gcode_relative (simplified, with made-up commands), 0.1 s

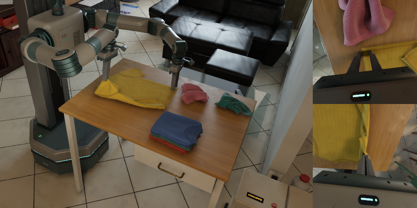R 428 -104 879, -4 -16 -99, 3 -99 16, 2. L 728 170 774, 0 0 -100, 7 -100 0, 32. Base. Camera 1189 -1152 1728, -31 72 -62, 89 45 7

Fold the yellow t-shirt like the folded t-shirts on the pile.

T1 G91 G1 X-0.7 Y13.2 Z-3.5 A-0.6 B0.5 C-2.2 S0.0
